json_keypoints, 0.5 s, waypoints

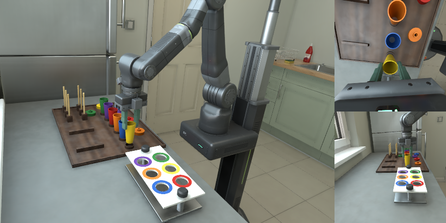R 505 26 107, 0 0 -100, -98 -21 0, 40. Base. Camera 836 800 523, -49 -78 -39, -86 50 9
{"arm": {"points": [504.7, 25.9, 227.0, 533.7, 32.2, 106.9, 475.3, 19.9, 107.0]}, "base": [0.0, 0.0, 0.000]}

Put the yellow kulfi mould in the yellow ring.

{"arm": {"points": [491.3, 103.7, 297.3, 514.0, 114.0, 177.3, 468.7, 93.1, 177.3]}, "base": [0.1, -0.1, 0.000]}
